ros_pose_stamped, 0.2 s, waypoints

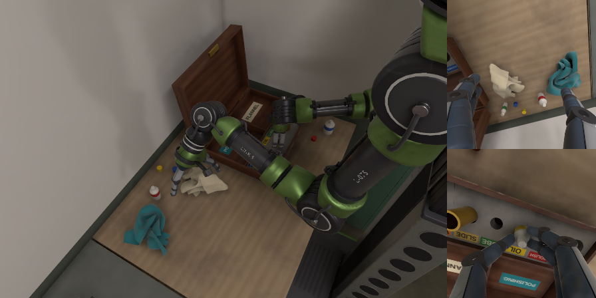R 373 -146 62, 0 0 -100, -41 91 0, 16, tips 0 -18 144, 12 16 146, -12 14 146. L 497 212 199, 0 0 -100, 42 91 0, 126, tips 0 75 145, 12 -74 147, -12 -74 147. Base. Camera 156 592 983, 32 -52 -79, -87 -49 -3
right_pose: {position: {x: 0.3725, y: -0.1464, z: 0.0615}, orientation: {x: -0.211, y: 0.977, z: 0.001, w: 0.001}}
right_gripper: {position: 0.0164}
right_thumb: {thumb_x: 0.0000, thumb_y: -0.0183, thumb_z: 0.1444}
right_index: {index_x: 0.0115, index_y: 0.0161, index_z: 0.1463}
right_middle: {middle_x: -0.0115, middle_y: 0.0142, middle_z: 0.1459}
left_pose: {position: {x: 0.4969, y: 0.2123, z: 0.1987}, orientation: {x: -0.214, y: -0.977, z: 0.000, w: 0.002}}
left_gripper: {position: 0.1261}
left_thumb: {thumb_x: 0.0000, thumb_y: 0.0752, thumb_z: 0.1454}
left_index: {index_x: 0.0115, index_y: -0.0741, index_z: 0.1465}
left_middle: {middle_x: -0.0115, middle_y: -0.0741, middle_z: 0.1465}
base: {forward: 0.0000, left: 0.0000, turn_left: 0.000}

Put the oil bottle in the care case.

right_pose: {position: {x: 0.3726, y: -0.1464, z: 0.0618}, orientation: {x: -0.211, y: 0.977, z: 0.000, w: 0.001}}
right_gripper: {position: 0.0014}
right_thumb: {thumb_x: 0.0000, thumb_y: -0.0099, thumb_z: 0.1417}
right_index: {index_x: 0.0115, index_y: 0.0076, index_z: 0.1434}
right_middle: {middle_x: -0.0115, middle_y: 0.0087, middle_z: 0.1446}
left_pose: {position: {x: 0.4972, y: 0.2122, z: 0.1988}, orientation: {x: -0.214, y: -0.977, z: 0.000, w: 0.001}}
base: {forward: 0.0002, left: -0.0001, turn_left: 0.000}
